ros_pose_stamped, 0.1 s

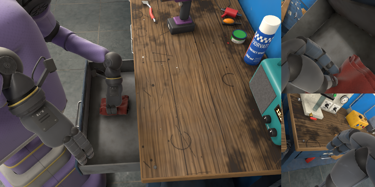R 406 80 1109, 0 0 -100, 100 0 0, 83, tips 17 -11 104, 26 92 107, 7 92 107. L 237 327 761, 3 -2 -100, -70 71 -4, 0, tips 15 -29 105, 26 -43 107, 7 -43 107. Camera 667 19 1585, -39 44 -81, 75 66 -1
right_pose: {position: {x: 0.4059, y: 0.0800, z: 1.1090}, orientation: {x: -0.707, y: -0.707, z: 0.002, w: 0.000}}
right_gripper: {position: 0.0826}
right_thumb: {thumb_x: 0.0167, thumb_y: -0.0108, thumb_z: 0.1042}
right_index: {index_x: 0.0263, index_y: 0.0917, index_z: 0.1066}
right_middle: {middle_x: 0.0072, middle_y: 0.0917, middle_z: 0.1066}
left_pose: {position: {x: 0.2367, y: 0.3270, z: 0.7610}, orientation: {x: -0.381, y: 0.924, z: -0.016, w: 0.009}}
left_gripper: {position: 0.0000}
left_thumb: {thumb_x: 0.0155, thumb_y: -0.0292, thumb_z: 0.1055}
left_index: {index_x: 0.0263, index_y: -0.0431, index_z: 0.1065}
left_middle: {middle_x: 0.0072, middle_y: -0.0431, middle_z: 0.1065}

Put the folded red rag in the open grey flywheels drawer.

right_pose: {position: {x: 0.4060, y: 0.0799, z: 1.1088}, orientation: {x: -0.707, y: -0.707, z: 0.001, w: 0.000}}
left_pose: {position: {x: 0.2361, y: 0.3264, z: 0.7867}, orientation: {x: -0.381, y: 0.924, z: -0.016, w: 0.009}}
left_thumb: {thumb_x: 0.0216, thumb_y: -0.0652, thumb_z: 0.0857}
left_index: {index_x: 0.0263, index_y: -0.0201, index_z: 0.0905}
left_middle: {middle_x: 0.0072, middle_y: -0.0291, middle_z: 0.0985}
